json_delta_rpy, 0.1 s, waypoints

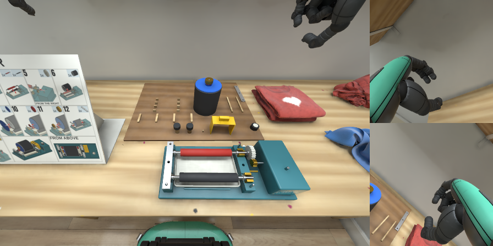R 523 -249 298, 41 2 -91, 89 20 41, 16, tips 17 25 107, 17 69 108, 7 44 74, -10 40 66, -21 39 60. L 574 335 353, 48 9 -87, -86 -15 -49, 38, tips 15 -20 125, 24 -73 125, 6 -73 125, -10 -40 66, -21 -39 59. Base. Head 0 34. Camera 200 0 377, 65 0 -76, 0 -100 0

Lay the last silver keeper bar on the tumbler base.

{"right": {"position": {"x": 20.1, "y": -40.0, "z": 20.0}, "rotation": {"roll": 2.0, "pitch": -2.9, "yaw": -9.9}, "thumb": {"thumb_x": 0.0, "thumb_y": 0.1, "thumb_z": 0.0}, "index": {"index_x": 0.0, "index_y": 0.1, "index_z": 0.0}, "middle": {"middle_x": 0.0, "middle_y": 0.0, "middle_z": 0.1}, "ring": {"ring_x": -0.1, "ring_y": 0.1, "ring_z": 0.2}, "little": {"little_x": 0.4, "little_y": 0.0, "little_z": 0.2}}, "left": {"position": {"x": 0.5, "y": 0.0, "z": -0.7}, "rotation": {"roll": -0.2, "pitch": 0.0, "yaw": -0.2}, "thumb": {"thumb_x": -0.1, "thumb_y": -0.1, "thumb_z": 0.0}, "index": {"index_x": 0.0, "index_y": -0.1, "index_z": 0.0}, "middle": {"middle_x": 0.0, "middle_y": -0.4, "middle_z": -0.1}, "ring": {"ring_x": 0.0, "ring_y": -0.1, "ring_z": 0.0}, "little": {"little_x": 0.2, "little_y": 0.1, "little_z": 0.0}}, "base": {"forward": 0.0, "left": 0.4, "turn_left": 0.0}}
